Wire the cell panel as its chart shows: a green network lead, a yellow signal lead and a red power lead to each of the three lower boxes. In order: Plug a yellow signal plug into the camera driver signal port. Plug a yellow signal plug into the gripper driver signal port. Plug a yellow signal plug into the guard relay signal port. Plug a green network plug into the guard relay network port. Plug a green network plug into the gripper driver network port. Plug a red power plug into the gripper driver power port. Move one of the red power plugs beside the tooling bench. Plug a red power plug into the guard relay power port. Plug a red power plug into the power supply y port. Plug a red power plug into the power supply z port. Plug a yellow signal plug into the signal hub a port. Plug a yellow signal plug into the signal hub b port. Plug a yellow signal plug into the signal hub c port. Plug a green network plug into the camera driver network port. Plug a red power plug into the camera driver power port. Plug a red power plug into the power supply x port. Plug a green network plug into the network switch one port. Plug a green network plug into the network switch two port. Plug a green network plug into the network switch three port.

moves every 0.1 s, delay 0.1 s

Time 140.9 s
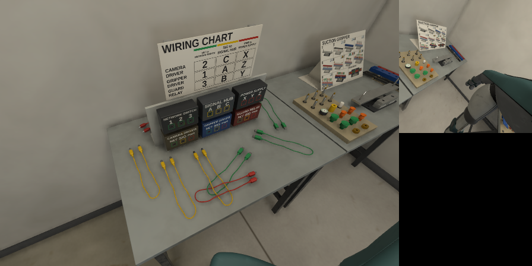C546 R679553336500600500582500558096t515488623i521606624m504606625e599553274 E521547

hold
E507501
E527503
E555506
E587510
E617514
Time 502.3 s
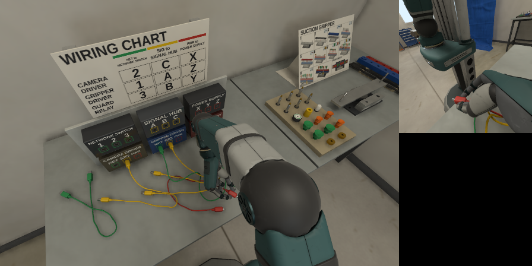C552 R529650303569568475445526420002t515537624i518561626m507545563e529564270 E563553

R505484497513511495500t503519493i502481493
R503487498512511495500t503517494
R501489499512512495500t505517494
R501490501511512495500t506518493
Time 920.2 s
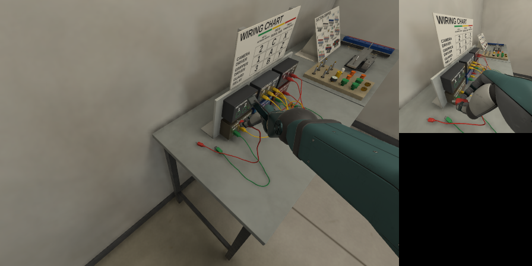C548 R540608354448577537566509575002t516535624i516557625m507545563e553534229 E553549

R516521518500504501500
R516522519500504501500
R517522519500504501500
R517522518500504501500
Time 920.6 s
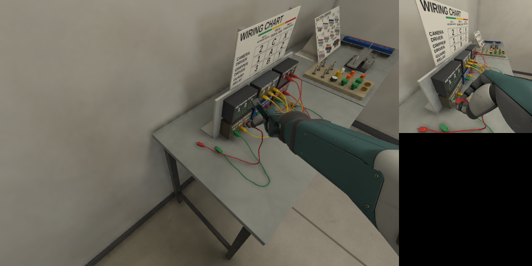C548 R546617362449576540570510571002t516535624i516557625m507545563e554536238 E553549

R517522518500504501500
R517523519500504501500
R517523520500504502500
R517523520500505502500
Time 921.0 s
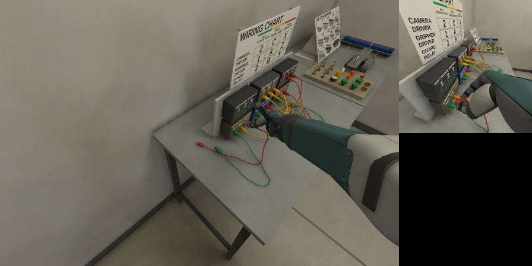C548 R553626370450576542573512567002t516535624i516557625m507545563e555540249 E553549

R518523519500505502500
R517523518500504501500
R516523518500504501500
R516523517500504501500
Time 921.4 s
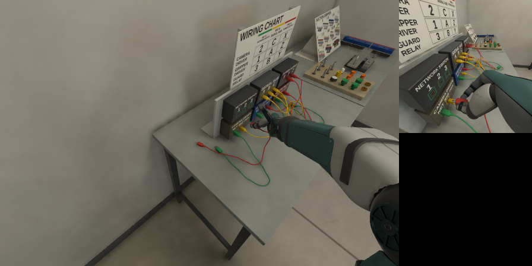C548 R559636379450575544577514563002t516535624i516557625m507545563e558546260 E553549

R516522517500504501500
R515521518500503501500
R515521519501503501500
R513523519
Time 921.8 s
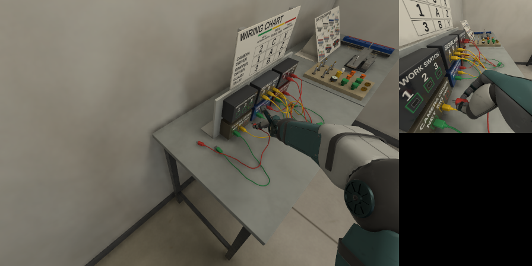C548 R565645387451574546579516559002t516535624i516557625m507545563e560554269 E553549

R511524519501502500500
R509525519501501500500
R506525519
R502522518501500500500
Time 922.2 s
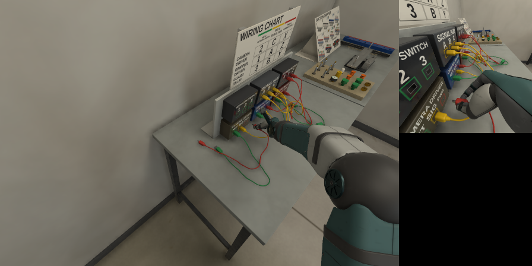C548 R569655395452573548580515557002t516535624i516557625m507545563e562563278 E553549

R498517516
R496511512500500501500
R496507509
R497503505
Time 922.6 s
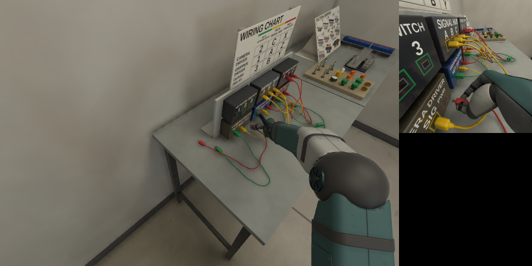C548 R568662401451573548580516557002t516535624i516557625m507545563e563571284 E553549

R499501502500500500500
hold
hold
R500500500499500500500
R499500501498500501500
